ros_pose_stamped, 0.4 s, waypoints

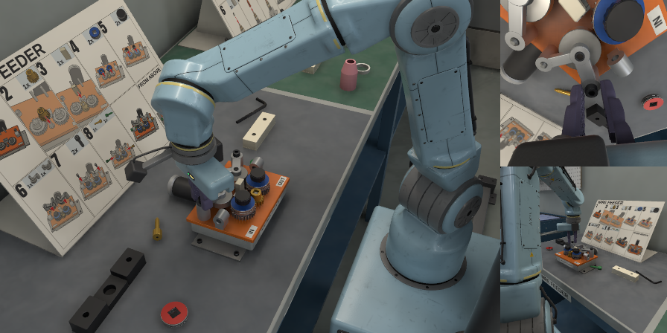R 414 238 85, 0 0 -100, -87 49 0, 18. Camera 63 773 698, 33 -68 -66, -91 -41 -3
pose: {position: {x: 0.4139, y: 0.2379, z: 0.0855}, orientation: {x: -0.506, y: 0.862, z: -0.001, w: 0.001}}
gripper: {position: 0.0179}

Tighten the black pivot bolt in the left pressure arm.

pose: {position: {x: 0.4148, y: 0.2445, z: 0.0845}, orientation: {x: -0.819, y: 0.574, z: 0.001, w: 0.000}}
gripper: {position: 0.0178}
